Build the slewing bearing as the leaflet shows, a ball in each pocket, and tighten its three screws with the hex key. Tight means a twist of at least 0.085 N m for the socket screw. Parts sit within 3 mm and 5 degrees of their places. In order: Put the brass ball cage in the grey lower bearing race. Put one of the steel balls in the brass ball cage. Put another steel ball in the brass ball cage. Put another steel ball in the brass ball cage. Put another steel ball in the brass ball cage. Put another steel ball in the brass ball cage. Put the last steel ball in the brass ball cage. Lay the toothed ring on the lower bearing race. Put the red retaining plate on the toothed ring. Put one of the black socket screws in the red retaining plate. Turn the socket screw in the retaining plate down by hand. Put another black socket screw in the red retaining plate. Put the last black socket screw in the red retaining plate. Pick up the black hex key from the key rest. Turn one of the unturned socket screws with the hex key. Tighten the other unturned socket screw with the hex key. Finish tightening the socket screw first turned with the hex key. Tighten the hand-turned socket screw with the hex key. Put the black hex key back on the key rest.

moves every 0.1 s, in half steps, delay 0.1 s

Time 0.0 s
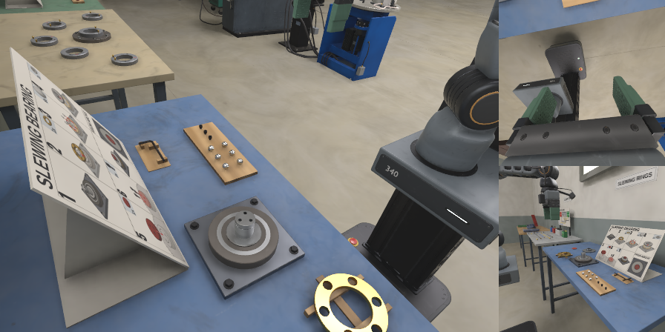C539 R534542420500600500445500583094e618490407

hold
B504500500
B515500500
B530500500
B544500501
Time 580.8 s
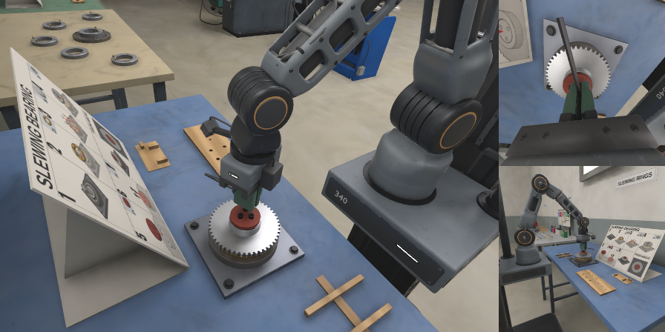C539 R503598343499600501557500582005e564494368

R500508500500536500500
R500508500500536500500
R502508502500536500500
R502508502500534500500
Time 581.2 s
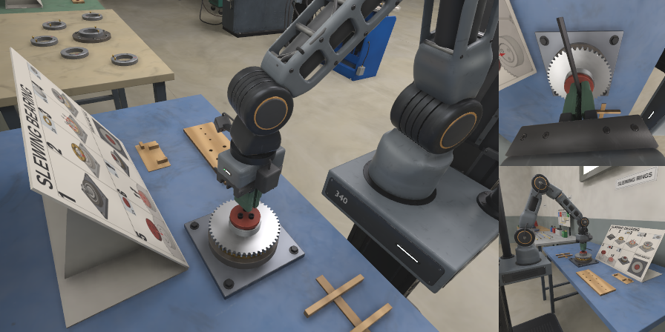C539 R503598343499600501576500565005e564494368

R500508502500534498500
R502508500500536498500
R502508500500536500500
R502508500500536500500
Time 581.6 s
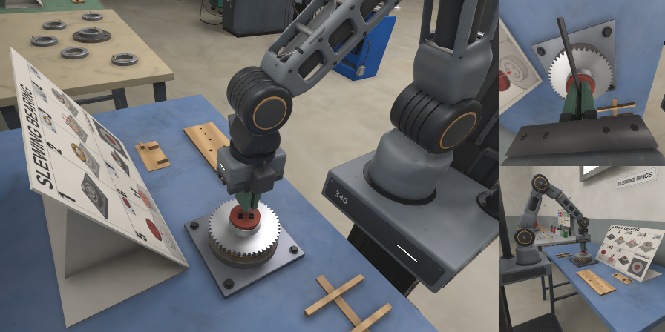C539 R503598343499600501590501543005e563494368

R500508500500536498500
R502508500500536498500
R502508502500536500500
R502508502500536500500
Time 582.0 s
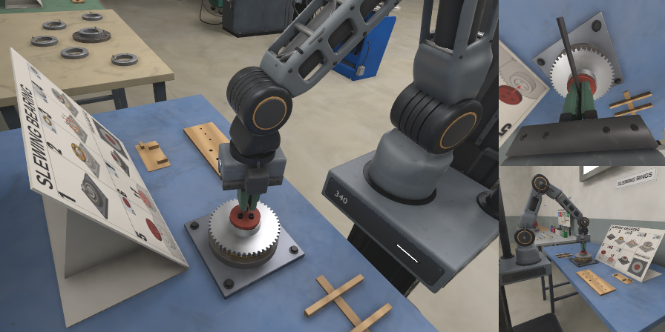C539 R503598343499600501598501519005e563494368

R500508502500534498500
R500508502500534498500
R500508500502536500500
R500508500502536500500
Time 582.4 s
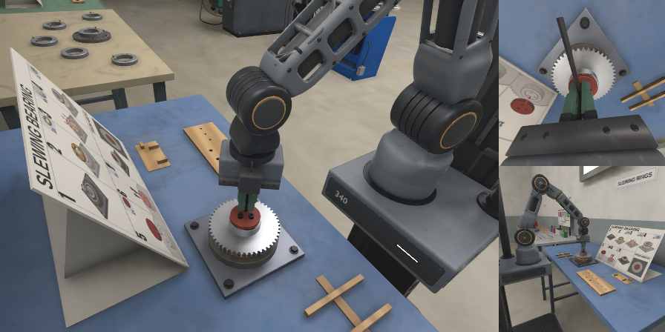C539 R503598343500600501600500495005e563494368

R502508500500536500500
R502508500500536500500
R502508500500536500500
R500508500500536498500
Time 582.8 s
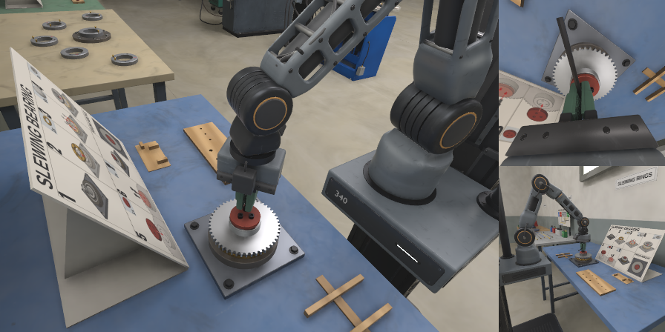C539 R503599343499600501595501469005e563494368

R500502500500526498500
R500498500500508498500
R500498500500496500500
R500498502500492500500
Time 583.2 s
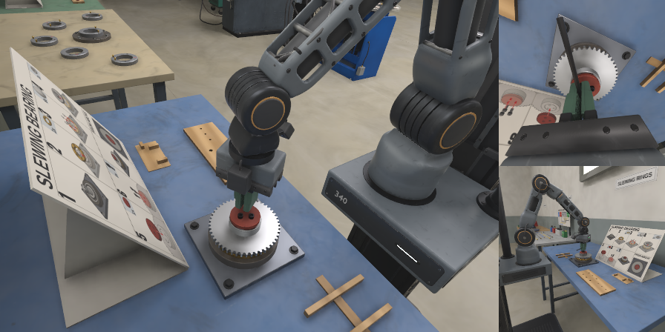C539 R503598343501600501590500457005e563495368

R500498500500492500500
R500496500
R500494500
R500494500
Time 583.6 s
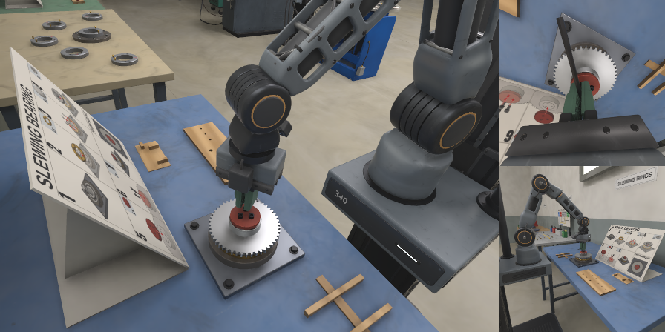C539 R503598343500600501592500461005e563494368

hold
R500498500
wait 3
R500500500500494500500
R500500500500486500500
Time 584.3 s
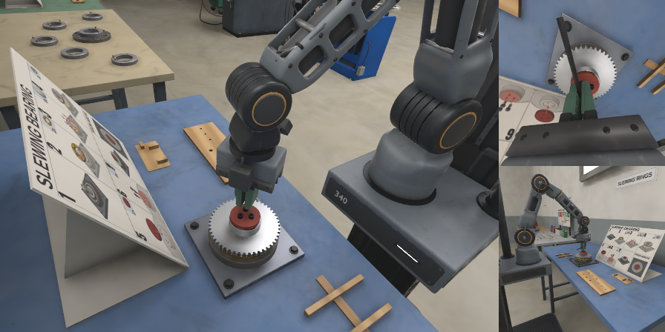C539 R503597343500600501592500461005e564494368

R500500500500476500500
R498498500500468500500
R498498500500462500500
R500498500500460500500
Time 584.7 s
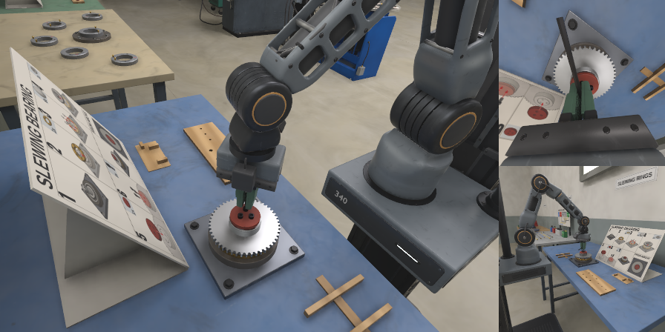C539 R503597343500600501597500476005e564494368

R500500500500460500500
R500500500500460500500
R500500500500460500500
R500500498500460500500
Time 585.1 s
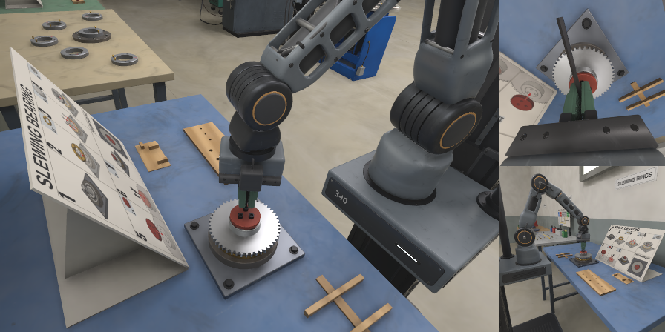C539 R503597343500600501600500505005e564494368

R500500498500460498500
R498500500500460498500
R500500502498460500500
R500498500498460500500
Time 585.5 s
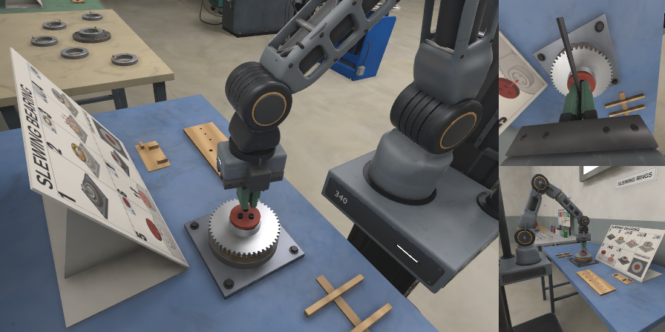C539 R503597343500600501594499534005e564494368

R500498500500460500500
R500500500500460500500
R500500500500460500500
R500498500500460500500
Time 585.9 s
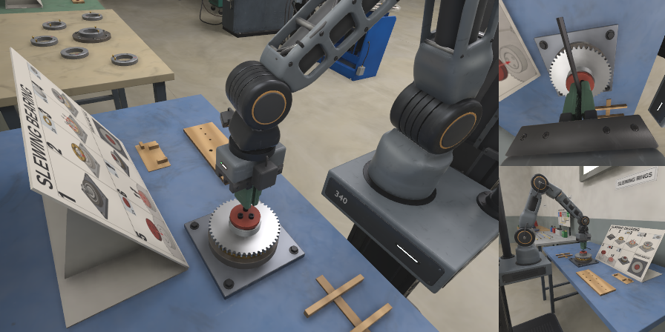C539 R503597343500600501580500560005e564494368

R500500500500460500500
R500500500500460500500
R500500500500460500500
R500500500500460500500
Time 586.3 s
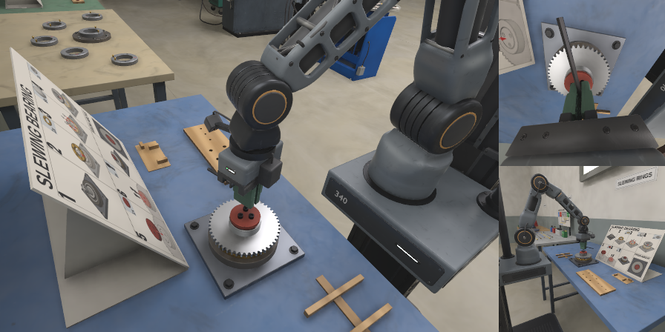C539 R503596343500600500559500581005e564494368

R500500500500460500500
R500500500500460500500
R500500500500460500500
R500500500500460498500
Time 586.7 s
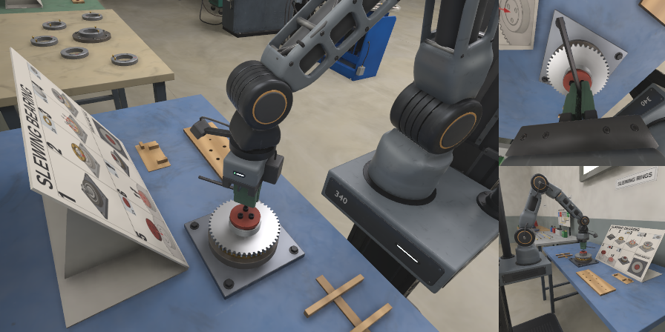C539 R503596343500600500533500594005e564494368

R500500500500460498500
R498500500500460500500
R498500500500460500500
R500500500500460500500
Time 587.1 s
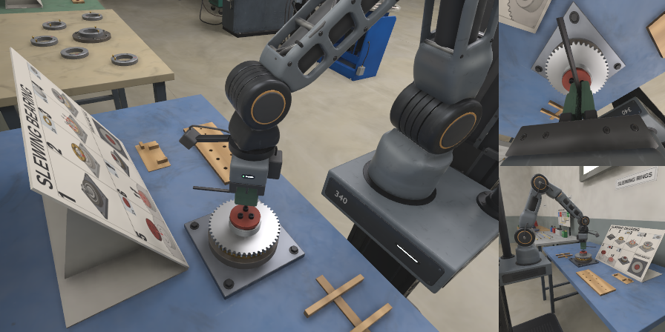C539 R503597343500600500504500600005e564494368

R500500500500460500500
R500498500500460500500
R500498500500460500500
R500500500500460500500
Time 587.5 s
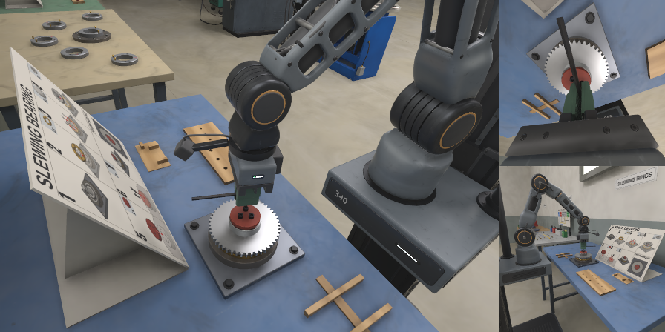C539 R503597343500600500475500597005e564494368

R500500500500460500500
R500500500500462500500
R500500500500462500500
R500500500500460500500
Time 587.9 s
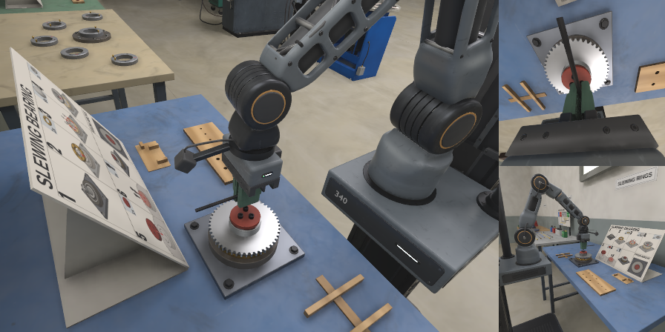C539 R503596343500600500448500585005e564494368

R500500500500460500500
R500500500500460500500
R500500500500460500500
R500500500500460500500
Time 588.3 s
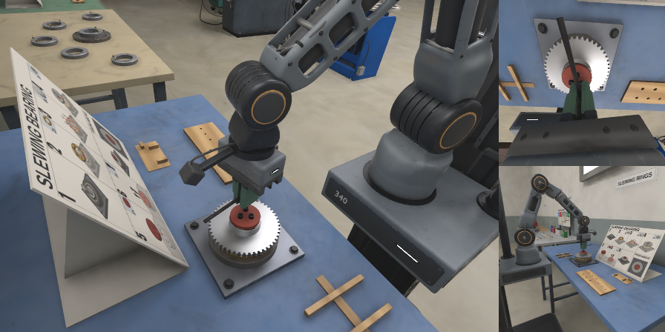C539 R503596343500600500425500567005e564494368

R500500500500460500500
R500500500500460500500
R500500500500460500500
R500500500500460500500
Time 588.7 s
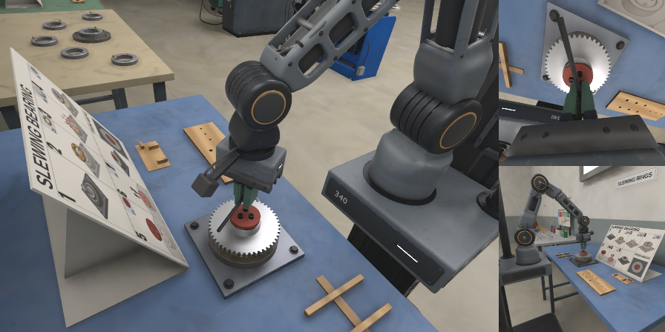C539 R503597343500600500409500542005e564494368

R500500500500460500500
R500500500500460500500
R500500500500460500500
R500500500500460500500
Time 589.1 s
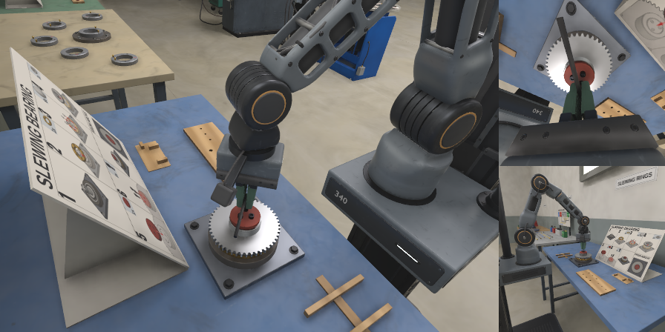C539 R503597343500600500401500514005e564494368

R502500500500460500500
R502498500500460500500
R500498500500460500500
R500500502500460500500
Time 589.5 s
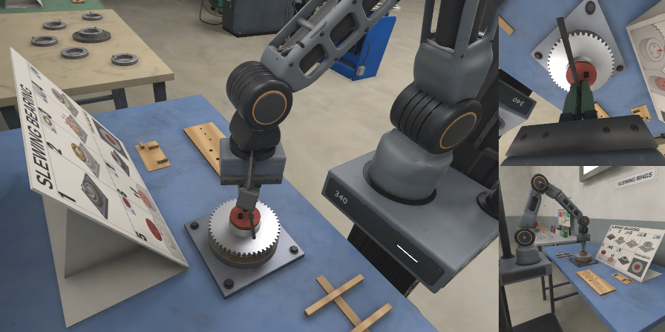C539 R503596343500600500401500484005e564494368

R500502502500460500500
R500500500500460500500
R500500500500460500500
R500500500500460500500
